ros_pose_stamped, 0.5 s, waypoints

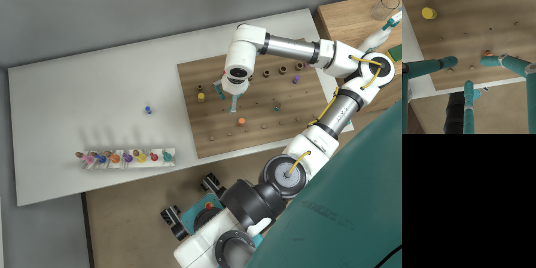R 335 -325 201, 0 0 -100, -92 -40 0, 40, tips 0 -26 200, 23 13 200, -23 13 200. Base. Camera 91 1 1212, 20 -16 -97, -62 -79 0
pose: {position: {x: 0.3353, y: -0.3252, z: 0.2010}, orientation: {x: -0.838, y: 0.546, z: 0.002, w: 0.000}}
gripper: {position: 0.0402}
thumb: {thumb_x: 0.0000, thumb_y: -0.0264, thumb_z: 0.1996}
index: {index_x: 0.0228, index_y: 0.0132, index_z: 0.1996}
middle: {middle_x: -0.0233, middle_y: 0.0132, middle_z: 0.1999}
base: {forward: 0.0000, left: 0.0000, turn_left: 0.000}

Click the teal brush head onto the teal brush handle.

pose: {position: {x: 0.2453, y: -0.4954, z: 0.1893}, orientation: {x: -0.838, y: 0.546, z: 0.001, w: 0.002}}
gripper: {position: 0.0403}
index: {index_x: 0.0228, index_y: 0.0134, index_z: 0.1995}
middle: {middle_x: -0.0236, middle_y: 0.0133, middle_z: 0.2000}
base: {forward: 0.0000, left: -0.0001, turn_left: 0.000}
